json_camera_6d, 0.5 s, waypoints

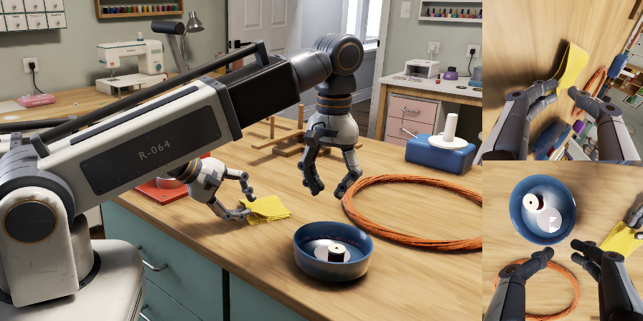R 162 51 796, 1 93 37, -81 -21 55, 25, tips 0 -22 145, 12 20 147, -12 20 147. L 10 93 917, 71 48 51, 45 -87 19, 14, tips 0 16 145, 12 -15 147, -12 -15 147. Camera 1346, 0 -93 -37
{"right": {"position": [0.162, 0.051, 0.796], "rotation": [-0.589, 0.304, -0.748, -0.808, -0.207, 0.552], "gripper": 0.025, "thumb": [0.000, -0.022, 0.145], "index": [0.012, 0.020, 0.147], "middle": [-0.012, 0.020, 0.147]}, "left": {"position": [0.010, 0.093, 0.917], "rotation": [-0.537, -0.092, 0.838, 0.450, -0.872, 0.192], "gripper": 0.014, "thumb": [0.000, 0.016, 0.145], "index": [0.012, -0.015, 0.147], "middle": [-0.012, -0.015, 0.147]}}

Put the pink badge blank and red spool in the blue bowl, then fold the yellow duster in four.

{"right": {"position": [0.162, 0.051, 0.797], "rotation": [-0.589, 0.304, -0.748, -0.808, -0.207, 0.552], "gripper": 0.026, "thumb": [0.000, -0.021, 0.146], "index": [0.012, 0.020, 0.147], "middle": [-0.012, 0.020, 0.147]}, "left": {"position": [-0.002, 0.065, 0.910], "rotation": [-0.620, -0.055, 0.783, 0.492, -0.805, 0.333], "gripper": 0.015, "thumb": [0.000, 0.016, 0.146], "index": [0.012, -0.015, 0.147], "middle": [-0.012, -0.015, 0.147]}}
